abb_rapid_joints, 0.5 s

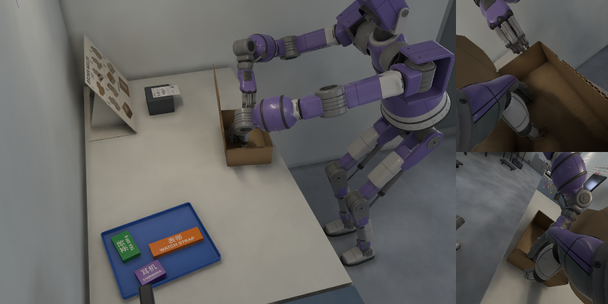R joints 81 38 -38 90 83 -88 -45, 534 -157 97, 0 -5 -100, 16 99 -5, 26, tips 15 26 125, 21 67 125, 4 67 125, -12 68 122. L joints 114 7 -118 36 -30 60 95, 619 2 17, 1 1 -100, 7 100 1, 64, tips 15 -7 124, 21 -86 125, 4 -86 125, -13 -86 122. Torso joints 385. Base. Camera 1015 1231 1063, -21 -74 -64, -96 27 0
T_ROB_R: MoveAbsJ [80.8,38.4,-37.9,89.7,83.2,-88.1,-45.3], vmax, fine, tool0;
T_ROB_R: g_MoveTo 25.7;
T_ROB_R: Set_thumb [14.7,26.3,124.7];
T_ROB_R: Set_index [21.5,66.5,124.7];
T_ROB_R: Set_middle [4.2,67.3,125.2];
T_ROB_R: Set_ring [-12.3,67.6,121.6];
T_ROB_L: MoveAbsJ [114.4,6.5,-117.7,35.8,-30.1,60.0,95.1], vmax, fine, tool0;
T_ROB_L: g_MoveTo 63.8;
T_ROB_L: Set_thumb [14.5,-7.3,124.5];
T_ROB_L: Set_index [21.0,-86.0,125.2];
T_ROB_L: Set_middle [4.1,-86.2,125.0];
T_ROB_L: Set_ring [-12.6,-86.2,122.0];
Set_torso [384.7];
Set_base [0.0,0.0,0.0];

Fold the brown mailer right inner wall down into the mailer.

T_ROB_R: MoveAbsJ [79.3,38.2,-38.4,88.0,82.3,-86.7,-47.5], vmax, fine, tool0;
T_ROB_R: g_MoveTo 26.5;
T_ROB_R: Set_thumb [14.6,26.4,124.7];
T_ROB_R: Set_index [20.5,68.5,125.9];
T_ROB_R: Set_middle [4.1,68.1,125.3];
T_ROB_R: Set_ring [-12.3,67.5,121.1];
T_ROB_L: MoveAbsJ [113.4,4.7,-118.3,32.7,-30.6,61.3,94.9], vmax, fine, tool0;
T_ROB_L: g_MoveTo 65.1;
T_ROB_L: Set_thumb [14.6,-7.4,124.5];
T_ROB_L: Set_index [20.6,-84.9,125.5];
T_ROB_L: Set_middle [4.1,-89.7,126.3];
T_ROB_L: Set_ring [-12.6,-86.4,122.0];
